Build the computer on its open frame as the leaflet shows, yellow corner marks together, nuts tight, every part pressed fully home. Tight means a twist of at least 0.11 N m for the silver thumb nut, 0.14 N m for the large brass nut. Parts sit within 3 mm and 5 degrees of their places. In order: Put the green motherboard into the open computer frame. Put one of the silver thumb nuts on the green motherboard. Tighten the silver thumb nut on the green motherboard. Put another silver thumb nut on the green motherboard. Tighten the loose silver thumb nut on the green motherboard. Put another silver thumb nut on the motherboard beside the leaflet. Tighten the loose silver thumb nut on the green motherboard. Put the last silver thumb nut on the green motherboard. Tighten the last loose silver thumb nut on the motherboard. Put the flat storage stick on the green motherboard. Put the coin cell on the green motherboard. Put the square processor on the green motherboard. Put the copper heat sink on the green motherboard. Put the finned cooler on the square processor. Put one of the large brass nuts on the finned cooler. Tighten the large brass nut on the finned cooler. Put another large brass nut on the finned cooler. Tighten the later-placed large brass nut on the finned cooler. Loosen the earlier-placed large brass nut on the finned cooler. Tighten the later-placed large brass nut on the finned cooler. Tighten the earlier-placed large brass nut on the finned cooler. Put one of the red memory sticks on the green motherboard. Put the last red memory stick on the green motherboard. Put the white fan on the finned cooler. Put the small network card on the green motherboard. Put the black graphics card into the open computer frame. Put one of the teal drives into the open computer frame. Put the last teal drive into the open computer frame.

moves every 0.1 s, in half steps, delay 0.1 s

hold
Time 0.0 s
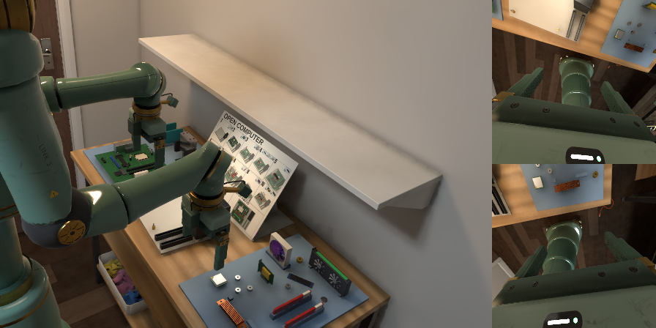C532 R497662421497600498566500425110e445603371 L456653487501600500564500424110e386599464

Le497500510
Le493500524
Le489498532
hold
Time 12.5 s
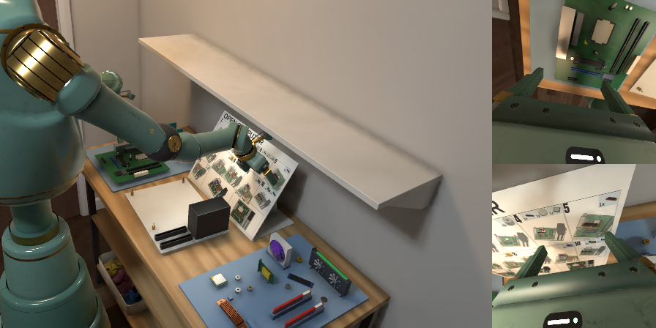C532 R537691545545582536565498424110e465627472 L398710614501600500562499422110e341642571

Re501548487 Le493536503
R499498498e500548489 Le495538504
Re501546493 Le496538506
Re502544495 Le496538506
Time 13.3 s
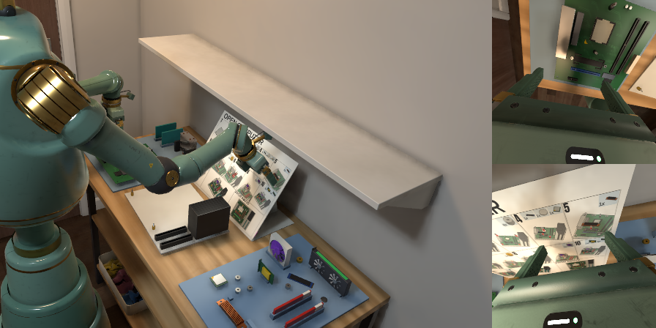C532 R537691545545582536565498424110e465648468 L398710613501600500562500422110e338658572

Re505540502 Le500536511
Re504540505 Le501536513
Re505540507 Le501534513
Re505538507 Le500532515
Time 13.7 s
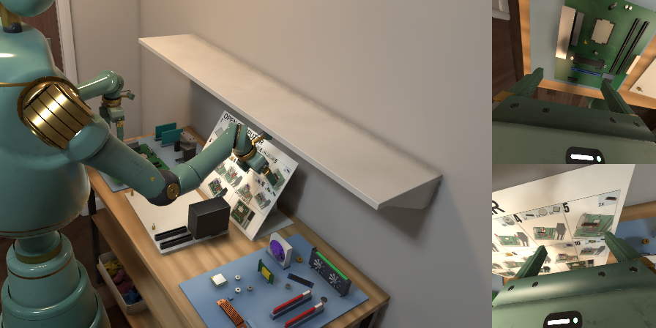C532 R537691545545582536565498424110e466657468 L398710613501600500562499422110e338666574

Re506538509 Le497530519
Re506538510 L500500500e496528523
Re506538510 Le493524526
R500500500e506534510 Le491518527
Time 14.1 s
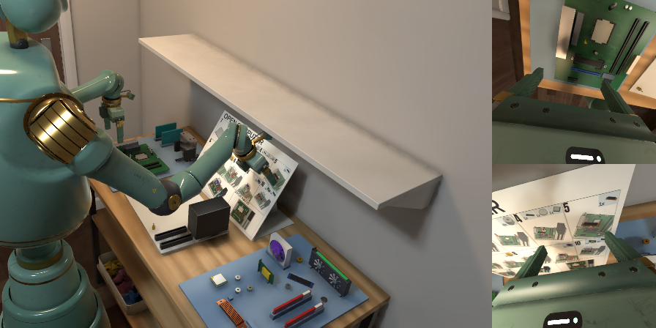C532 R537691545545582536565498424110e467666470 L398710613501600500562500422110e337673578

Re506526509 Le492512523
Re504518509 Le494508517
Re503514507 L500502500e495506515
hold
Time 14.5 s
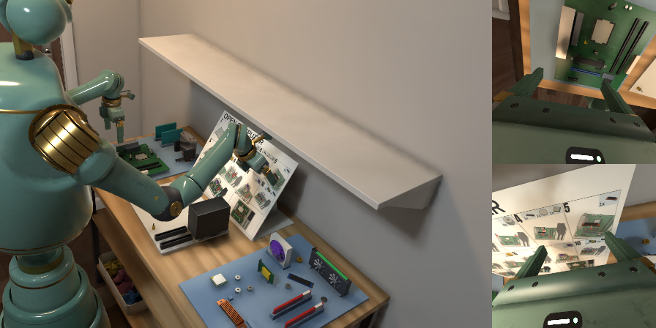C532 R537691545545582536565498424110e468672472 L398710613501600500562500422110e335676583

R500502500e503508503 Le497504508
hold
hold
hold
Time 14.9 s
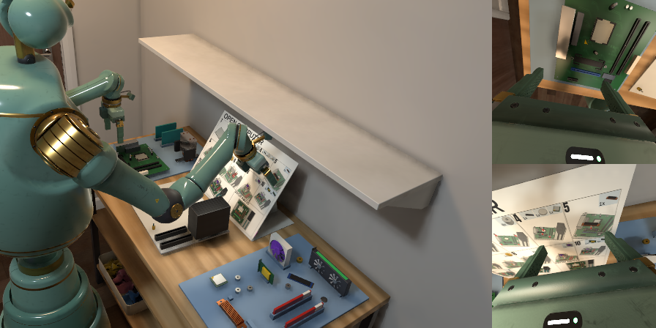C532 R537691545545582536565498424110e469674472 L398710614501600500562500422110e335676585

hold
R487506505499500503500
R472512516497500503500
R454520529496500506500
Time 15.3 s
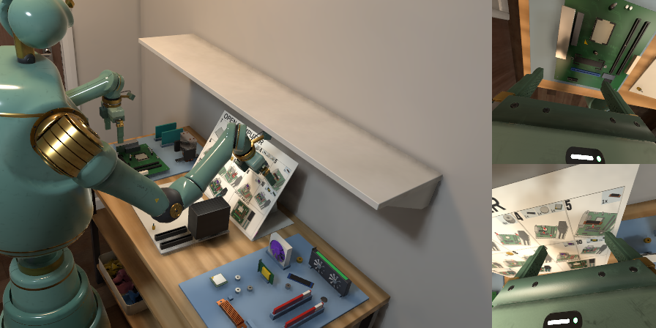C532 R535692546544583536565498424110e468674473 L398710613501600500562499422110e335676585

R441524536492500507500
R434528539493500509500
R432530540493500509500
R432530540493498509500
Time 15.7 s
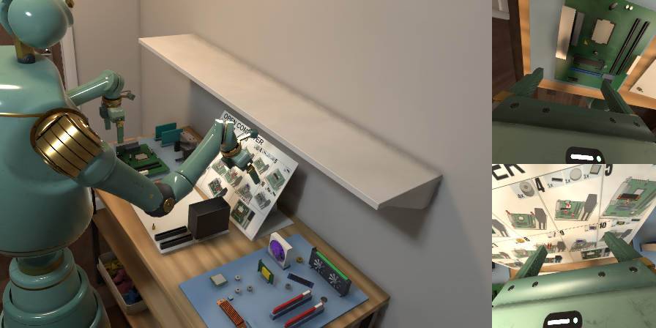C532 R522697554539587532565499424110e462675479 L398711614501600500562499422110e335676585

R436532539492498507500
R449544529493500509500
R464554517493500509500
R470558510493500509500
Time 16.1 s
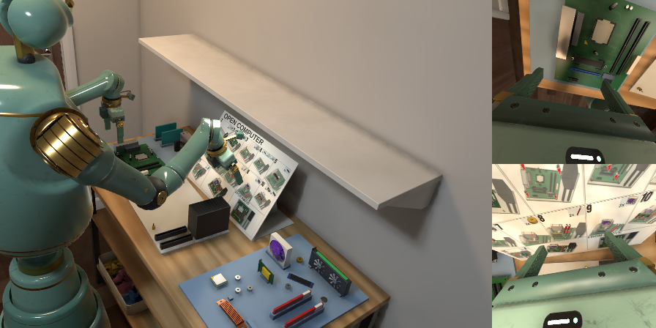C532 R509706561533591527566498425110e456674485 L398711614501600500562499422110e335676585

R471556507494500511500
R477542507495500509500
R484528504496500506500
R492514501
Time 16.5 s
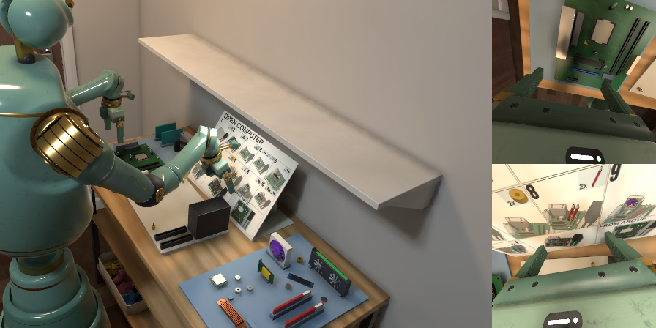C532 R504717563527594522566499425110e454674487 L398711614501600500562499422110e335676585

hold
hold
hold
R490492496496496501500 L503506507500500500491
R477486490495490504500 L509512518500502500470e514500503
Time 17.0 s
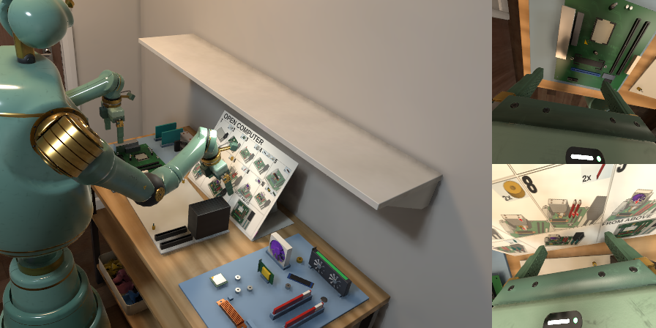C532 R503718563526594522566499425110e453674487 L398711614501600500562499422110e335676585

R464478486492484507500 L518522529e520494512
R457472483491480510500 L524528538500502500480
R453470480489478511500e485506500 L524530544
R453472480488478509500e497504497 L523532542
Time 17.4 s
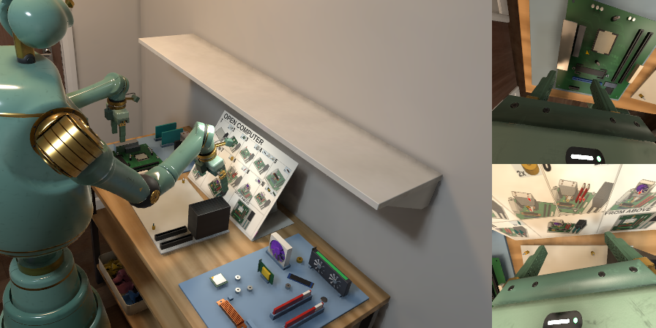C532 R496714560519596519574499433110e450676487 L402715620501600499561499421059e340676586

R465482484490474506500 L519538531
R478494487493470503500 L514548518
R480500488494470502500 L509562512
R480500488494470502500 L504568505
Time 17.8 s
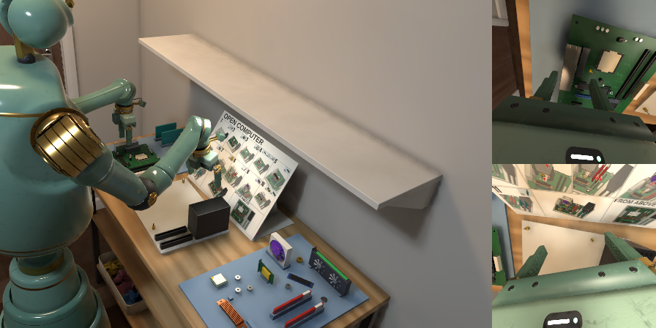C532 R489710557512598516586498449110e449677486 L406724627501600499561499421060e348677585

R480498488494470500500 L501544502
R480498488496470500500 L498514501
R480500488496468500500
R480500488494468500500 L499498498502500499500
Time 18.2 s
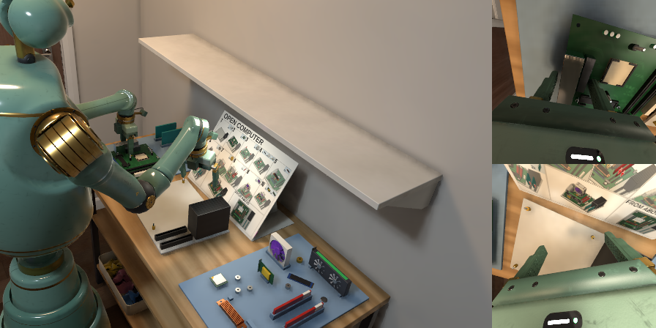C532 R485709555508599514595497470110e448678484 L406734628501600499561499421060e349679584

R482498488494470502500
R480498488496470501500e501506493 L500500500
R480500488496470500500
R480500487494470500500
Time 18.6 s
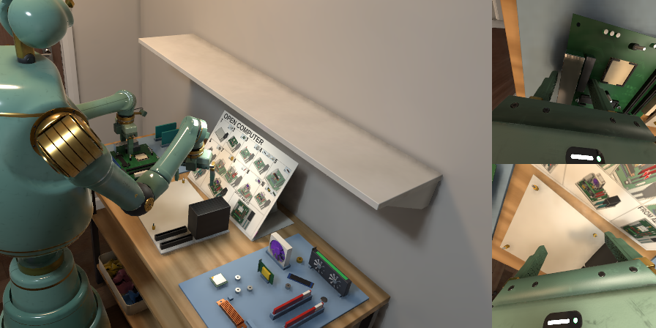C532 R481709552504599512600497494110e447680483 L406734628501600500561500421060e349679584

R482498488494470500500
R482498488496470500500
R482500488496470501500
R480502488496470501500
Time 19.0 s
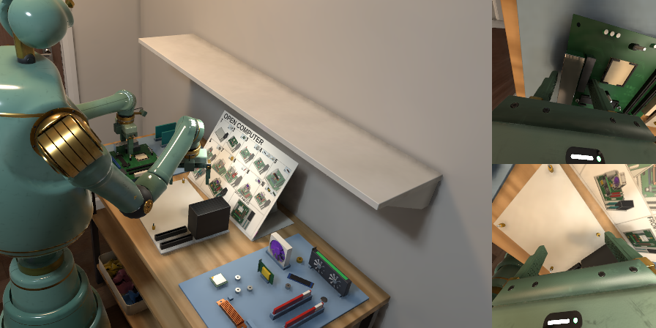C532 R477709550502600509598496518110e446681482 L406734628501600500561499421060e349679584

R480500488494470500500
R482500488494470500500e508500493
R482498488496468500500e520500486
R483498485496468500500e524500484
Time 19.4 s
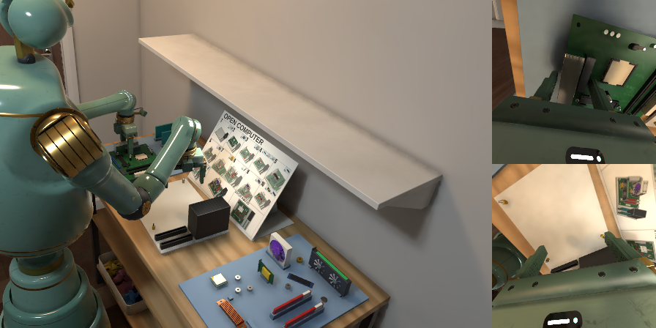C532 R473710548500600506592498540110e446681481 L406734628501600500561499421060e349679584

R481498486496470501500e525500486
R482498488494472502500e525498488
R486498491496478500500e522496491
R491500495498484501500
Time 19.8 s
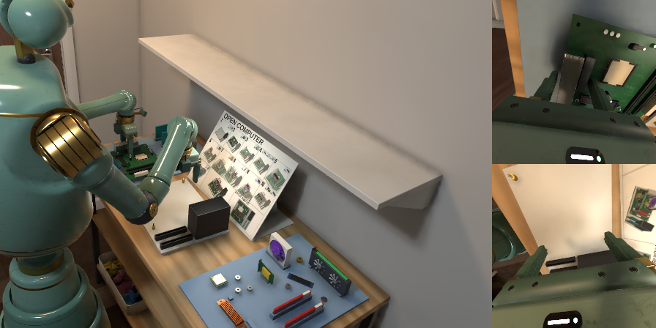C532 R469709545499600502580500560110e451681477 L406734628501600500561499421060e349679584

R496500495
hold
hold
L499500498500500500460
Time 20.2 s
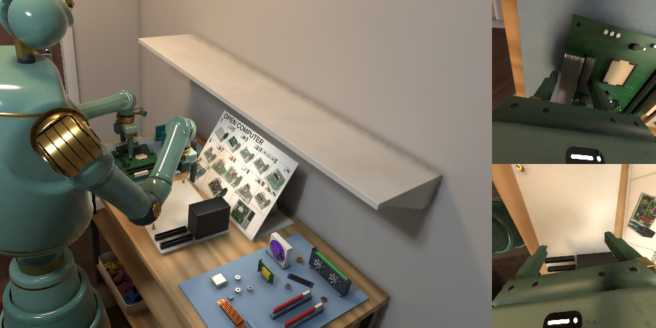C532 R468709544499600501575500566110e453681476 L406734628501600500561500421060e349679584

L499500498500500500460
L500498500500500500460
L500498500500500500490
L500498500500500500490
L500498500500500500490
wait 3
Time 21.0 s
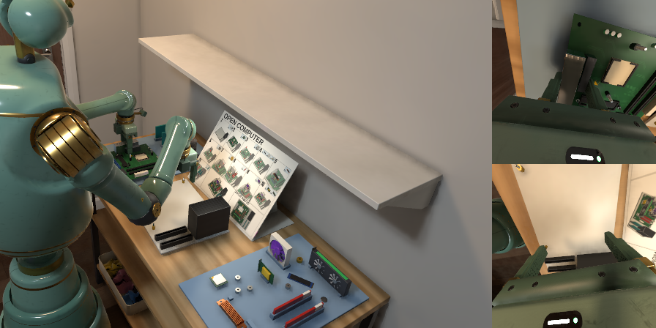C532 R468709544498600501575500566110e453681476 L406734628501600500561500421044e349679584

hold
R502498495e515496494 L500486500
R508498488499500498500e526494485 L500476500
R515496479e537492479 L501468497
R520492475497500499500e543490474 L502464495
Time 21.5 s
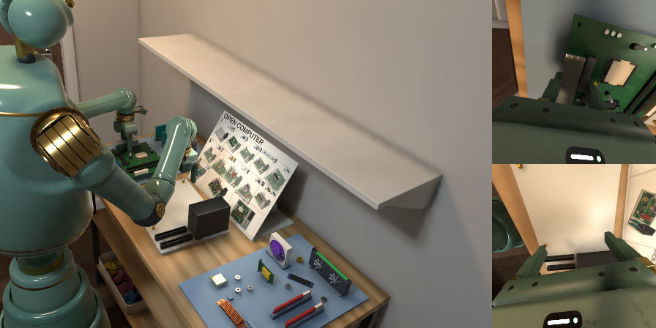C532 R469709543499600501575500566110e456681475 L406731628500600501561500421044e349679584

R521492472e547488473 L502466495
R522494474e546484471 L501470497
R520494475e544482470 L502476499
R519492473497500499500e542480470 L501482497
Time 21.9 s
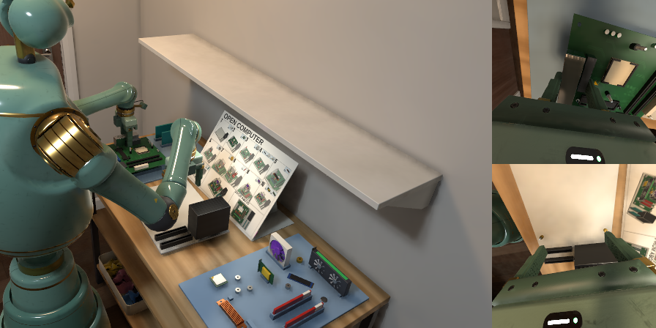C532 R474708537500600499575500566110e465678468 L407725627500600501561500421044e348678585

R519494473e541480473
R520494475e539478474 L499494498
R520494475499500498500e536476473
R519492473e535476473
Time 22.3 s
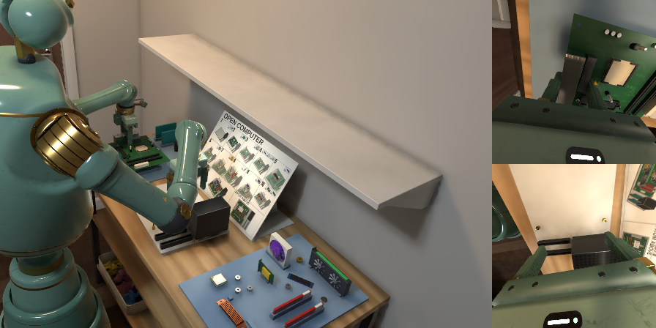C532 R478706532501600498575500566110e474674462 L407723627500600501561500421044e348678585

R521494472497498499500e532476472
R519496473 L500496500497500499500
R513494480
R507496486
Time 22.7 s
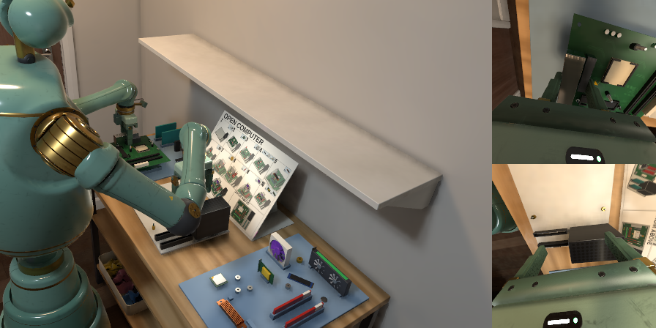C532 R482705526502600497575501566110e481669456 L407723627500600500561500421044e349677585

hold
R501498497
hold
hold
hold
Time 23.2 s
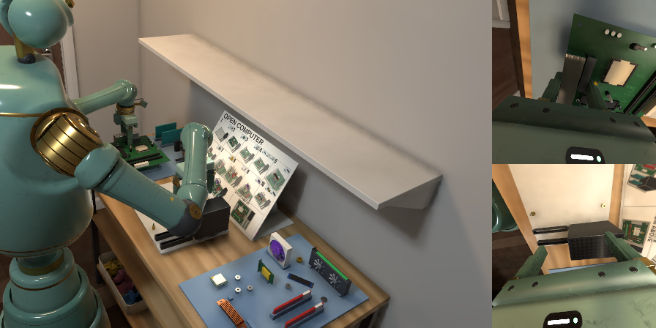C532 R483705525502600497575501566110e482669455 L407723627500600500561500421044e349677586

hold
L499496498
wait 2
R495496504
R491492510
R486488519 L499496498
R483486526
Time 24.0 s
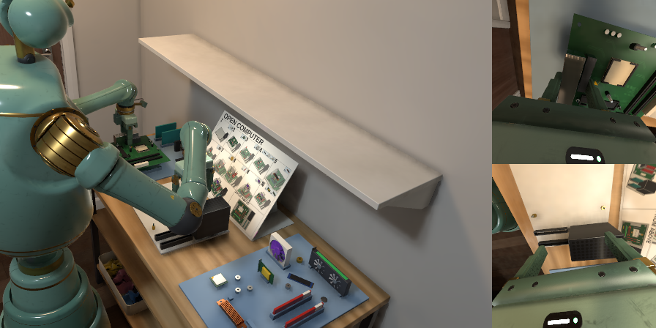C532 R482704527502600497575501567110e482668456 L407723627500600500561500421044e348677585

R481484527
R479482528
R478482526
R478482526
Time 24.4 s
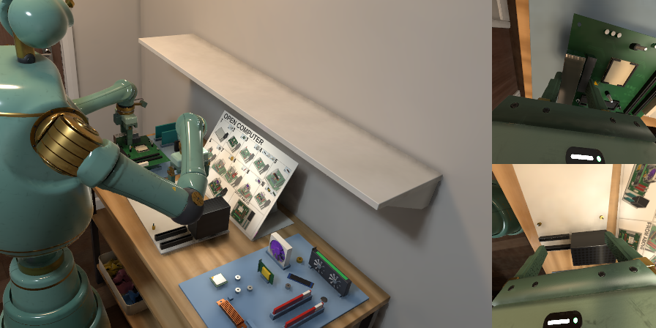C532 R478701533502600497575501567110e482665462 L407723627500600500561500421044e348677585

R482486520
R488490513
R494496507
R498498501
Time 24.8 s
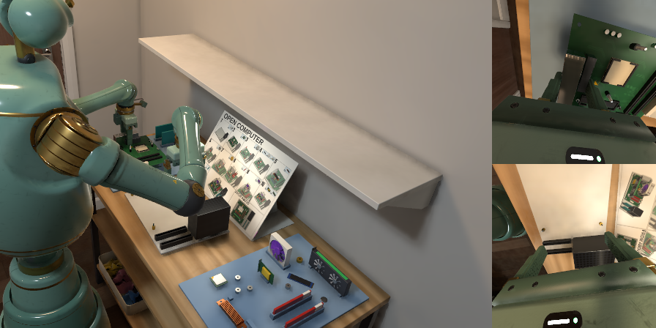C532 R474698537502600497575501566110e482663467 L407723627500600500561500421044e348677585

hold
hold
L508496488
L516498476499502498500
L528498463
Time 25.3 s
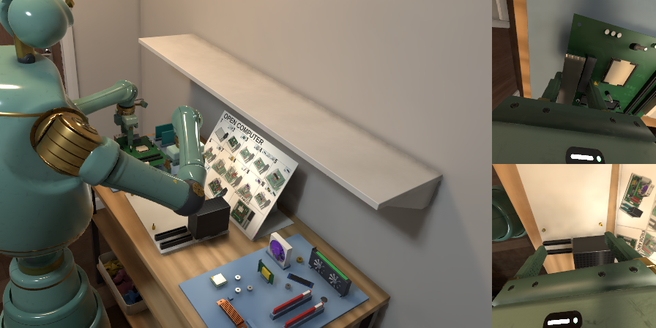C532 R474698537502600497575501566110e482663468 L408723625501600500561500421044e349678585

L537496453497502499500
L541496447
L539496448497502499500
L539496448
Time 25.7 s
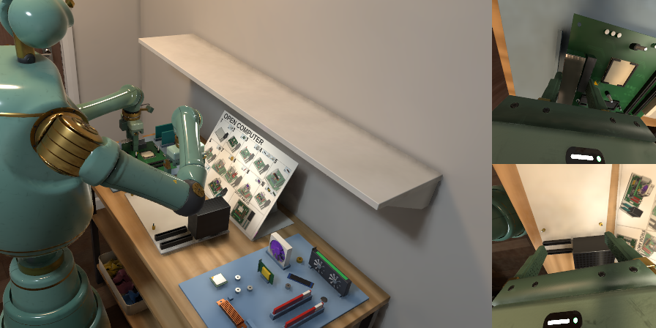C532 R474698537502600497575501566110e482663468 L416723615501600500560500420044e352680582

L538496448497502499500
L540496450e528512478
L539496452497502499500
L538496450
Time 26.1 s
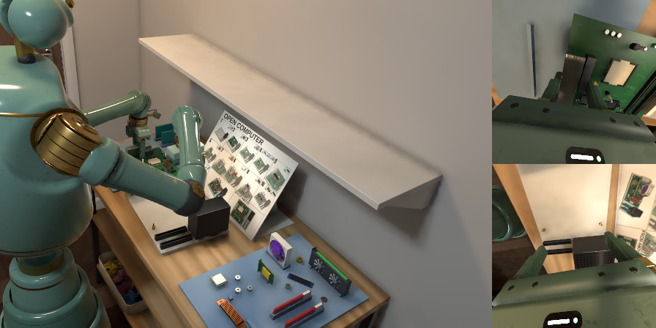C532 R474698537502600497575501566110e482663468 L425723605501600500559499419044e358682578

L538496450499504498500
L540496450
L538496448497502499500
L539496448497502499500
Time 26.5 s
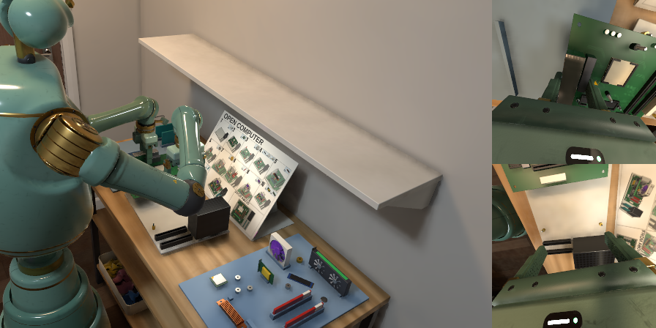C532 R474698537502600497575501566110e482663468 L433723594501600500557500418044e364683574

L542496449
L540496450497502499500e538502472
L538496450
L540494450497502499500
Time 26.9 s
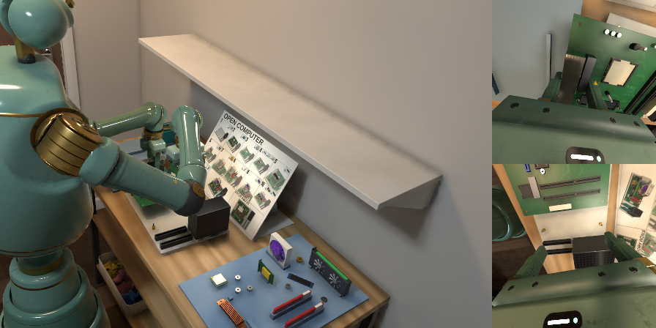C532 R474698537502600497575501566110e482663468 L442723583500600500556499417044e371684569

L540494450499504498500
L535504454
L531512460
L519520473497500499500
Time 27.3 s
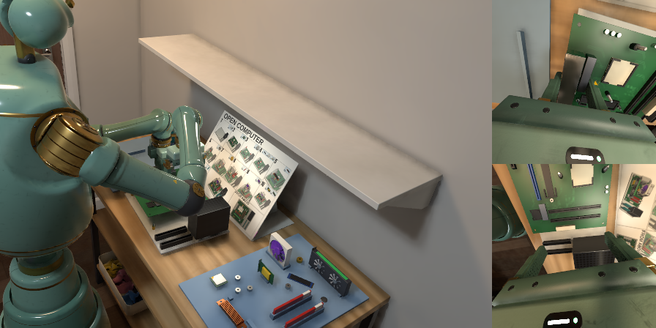C532 R474698537502600497575501566110e482663468 L451725573501600500555500416044e378683564

L507522486
L500514494
hold
hold
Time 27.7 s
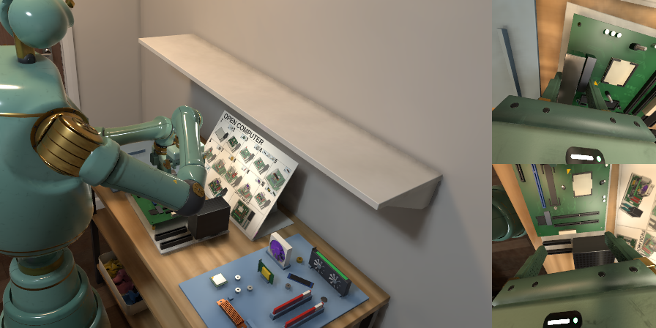C532 R474698537502600497575501566110e482663468 L453729570501600500555500417044e380683563

L500496500
hold
L500498500
L501498502
L501500504
L501500504
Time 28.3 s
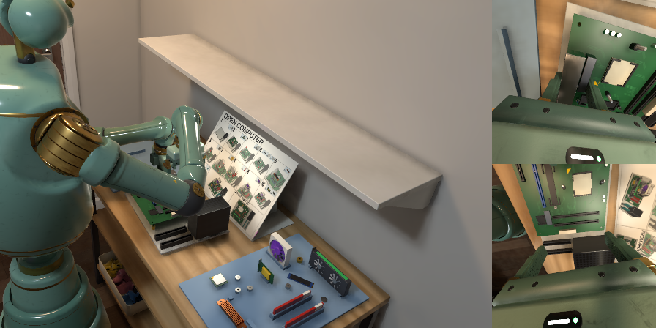C532 R474698537502600497575501566110e482663468 L453729570501600500555500416044e380683563

L501500504
L501500504
hold
L500498500
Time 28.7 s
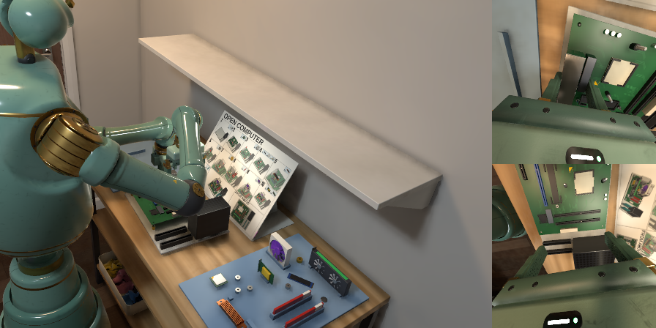C532 R474698537502600497575501566110e482663468 L453730571501600500555500417044e380683563

L500498500
hold
hold
L497498499
L497500499
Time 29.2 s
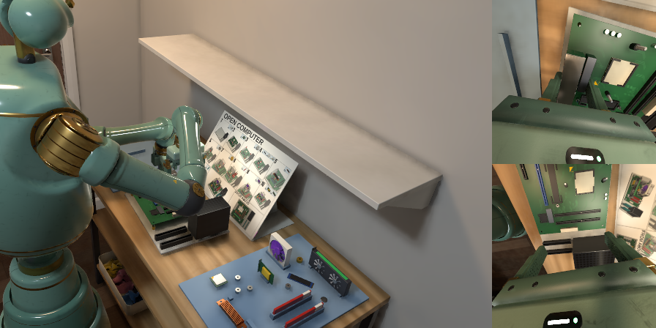C532 R474698537502600497575501566110e482663468 L453730572501600500555500416044e380683564

L499502498
L499502498
L499506498
L499508498
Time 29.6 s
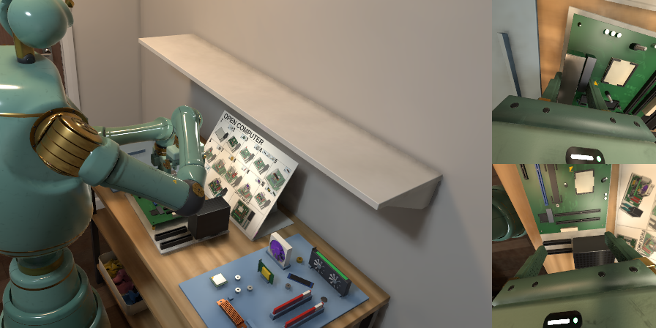C532 R474698537502600497575501566110e482663468 L453730572501600500555499416044e380683564

L499510498
L499512498500498500500
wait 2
L499510498
L499506498
L499504498
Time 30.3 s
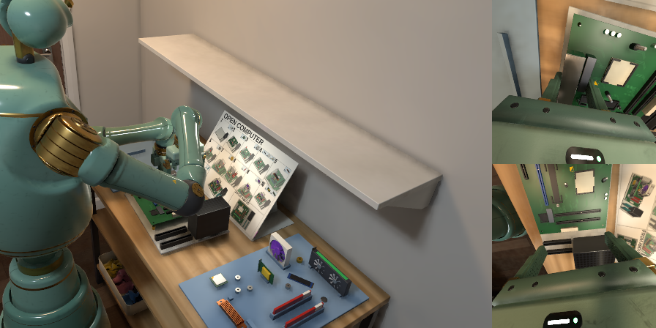C532 R474698537502600497575501566110e482663468 L453730572501600500555499416044e380683564

L499502498
L499500496
hold
hold
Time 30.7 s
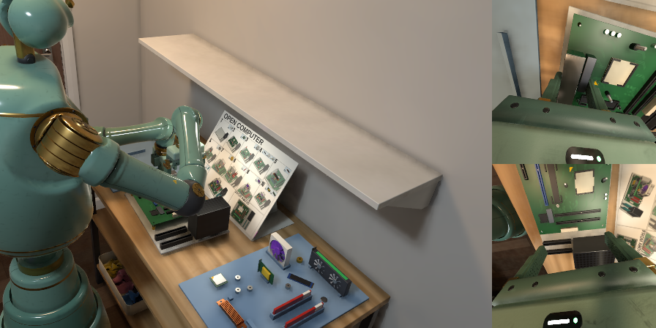C532 R474698537502600497575501566110e482663468 L453731571501600500555499417044e380683563

L499496498
L499496498497500499500
hold
hold
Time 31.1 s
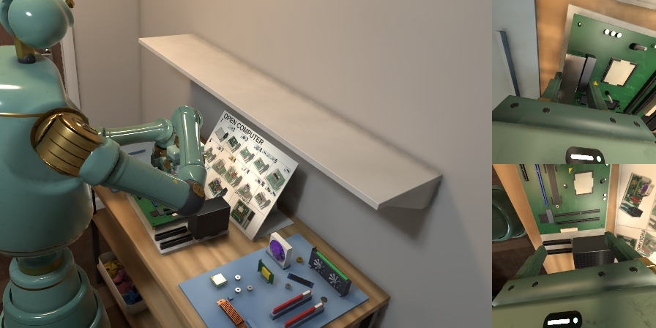C532 R474698537502600497575501566110e482663468 L453731571501600500556500417044e380683563

L500500500
L500502500
L500504500
L499504498
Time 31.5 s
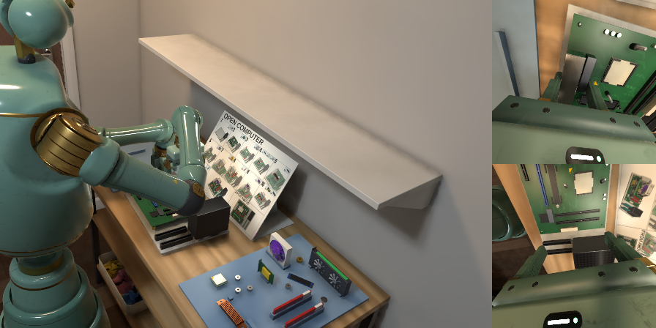C532 R474698537502600497575501566110e482663468 L453732571501600500556500417044e380683563

L499504498
L499504498
L500504500
L500504500
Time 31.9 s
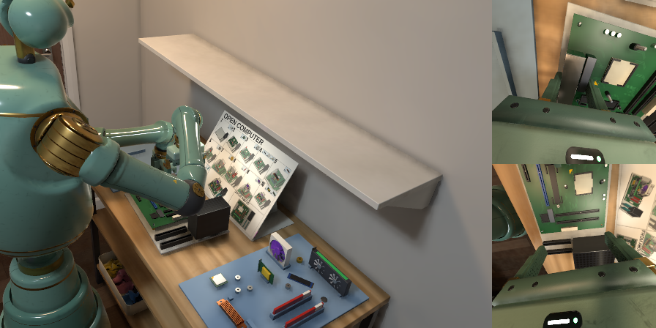C532 R474698537502600497575501566110e482663468 L453733571501600500556499417044e380683563

hold
hold
L500504500500500500515
L497502499500500500514
L497500499
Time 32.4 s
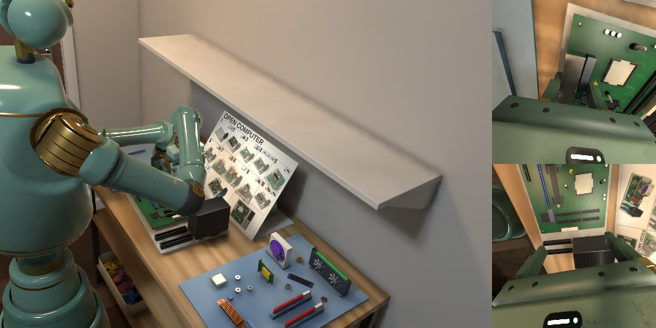C532 R474698537502600497575501566110e482663468 L453733571501600500556499417051e380683563

L498494501
L500492500
L501492497
hold
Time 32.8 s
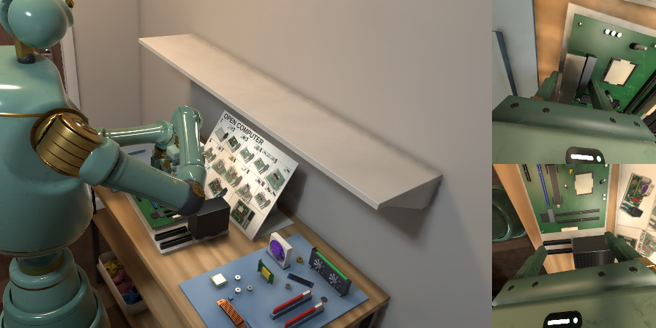C532 R474698537502600497575501566110e482663468 L453733571501600500556499417058e380683563

hold
hold
R508498488 L500490500
R519500473 L500480500
